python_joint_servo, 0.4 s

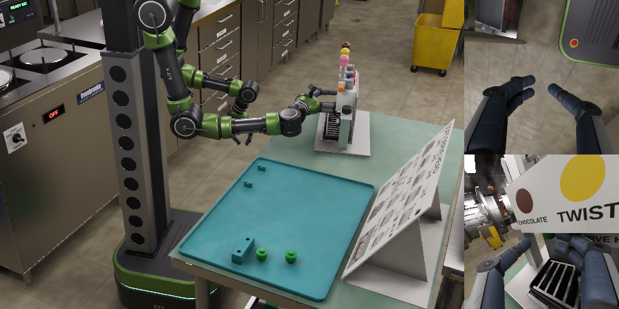R joints -11 6 91 97 -65 10, 629 47 1005, 80 60 4, 60 -78 -18, 37, tips 0 -26 146, 12 30 146, -12 27 146. L joints 2 -27 109 0 -110 0, 249 227 677, 19 1 -98, -98 -4 -19, 20, tips 0 19 145, 12 -18 147, -12 -18 147. Torso joints 607. Base. Camera 680 -1668 1772, -21 83 -51, 97 24 0
right.servo_j([-0.188, 0.102, 1.586, 1.684, -1.142, 0.175])
right.gripper.move(0.037)
right.move_thumb(0.000, -0.026, 0.146)
right.move_index(0.012, 0.030, 0.146)
right.move_middle(-0.012, 0.027, 0.146)
left.servo_j([0.035, -0.476, 1.896, 0.001, -1.922, 0.006])
left.gripper.move(0.020)
left.move_thumb(0.000, 0.019, 0.145)
left.move_index(0.012, -0.018, 0.147)
left.move_middle(-0.012, -0.018, 0.147)
torso.move(0.607)
base.move(0.000, 0.000, 0.000)

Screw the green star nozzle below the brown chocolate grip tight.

right.servo_j([-0.186, 0.097, 1.601, 1.652, -1.177, 0.174])
right.gripper.move(0.038)
right.move_thumb(0.000, -0.028, 0.146)
right.move_index(0.012, 0.027, 0.147)
left.servo_j([0.034, -0.476, 1.896, 0.001, -1.921, 0.007])
left.gripper.move(0.021)
